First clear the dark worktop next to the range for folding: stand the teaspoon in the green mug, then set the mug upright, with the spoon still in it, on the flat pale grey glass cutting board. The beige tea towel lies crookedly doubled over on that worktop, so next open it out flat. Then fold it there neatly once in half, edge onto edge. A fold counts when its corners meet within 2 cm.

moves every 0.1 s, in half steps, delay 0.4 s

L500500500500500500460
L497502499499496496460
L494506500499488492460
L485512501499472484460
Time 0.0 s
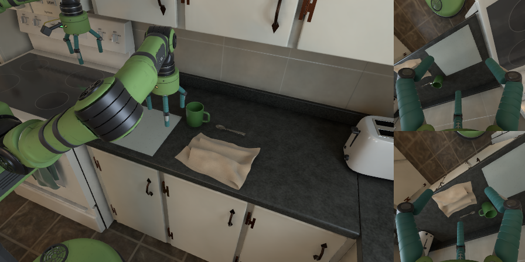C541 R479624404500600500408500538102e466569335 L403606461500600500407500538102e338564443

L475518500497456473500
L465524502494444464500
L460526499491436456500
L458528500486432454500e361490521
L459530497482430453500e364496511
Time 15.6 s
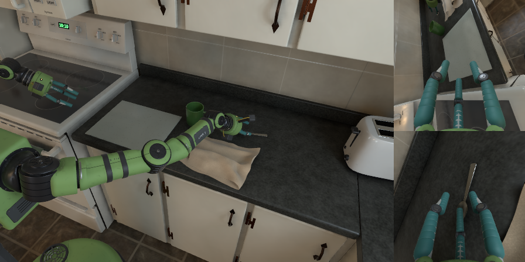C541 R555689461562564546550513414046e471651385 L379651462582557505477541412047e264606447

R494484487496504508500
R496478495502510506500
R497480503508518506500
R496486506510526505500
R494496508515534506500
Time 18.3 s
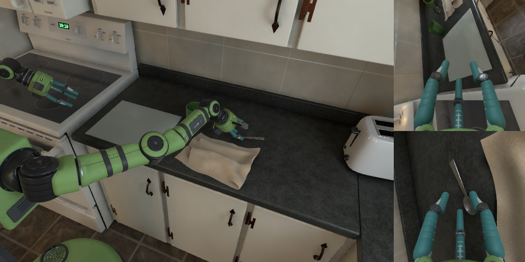C541 R550690458563573526499533406047e468649391 L379651462582557505477541412047e264606447

hold
R501514497499500503490
R501514497499500503490
R503514497499500503477
R505512496
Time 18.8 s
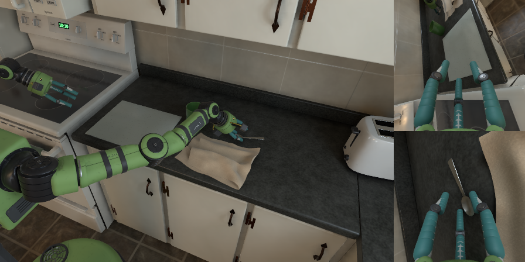C541 R550691458564572526500534406047e468650391 L378651461582557505477541412047e264606447

R505512496498500501500
hold
hold
hold
R502504499498500501492
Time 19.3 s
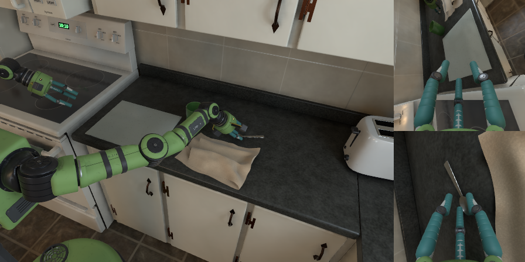C541 R550691458563573527500535406027e468650390 L378651461582557505477541412047e264606447

R502498499
R502484499
R502470499
R500458500
R499454498
R499462498
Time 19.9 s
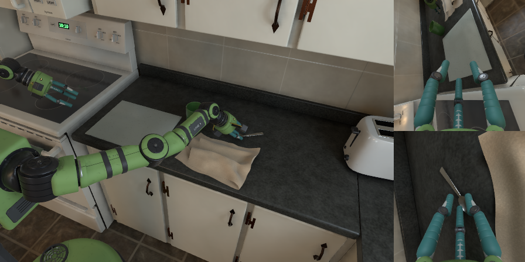C541 R550691458563573526500534406027e468650391 L379651462582557505477541412047e264606447

R500472500
R500482500
hold
R500496500
hold
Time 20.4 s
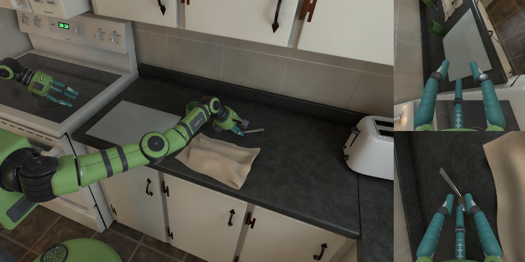C541 R550684458563573526500534406027e469647390 L379651462582557505477541412047e264606447

hold
hold
R495490504506506504500
R487478506514512510500
R472458512524522521500
R462438517536532530500
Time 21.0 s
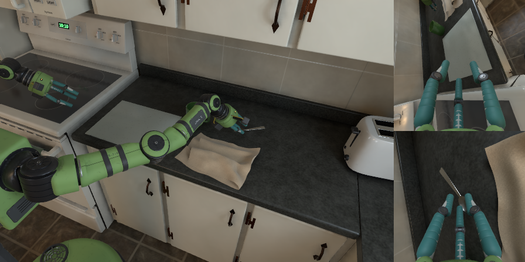C541 R550682458563573526500534406027e469647390 L379651462582557505477541412047e264606447

R453416523543540538500
R447404525547546543500
R445400525548550547500
R443402526546550548500
R443414526543552551500
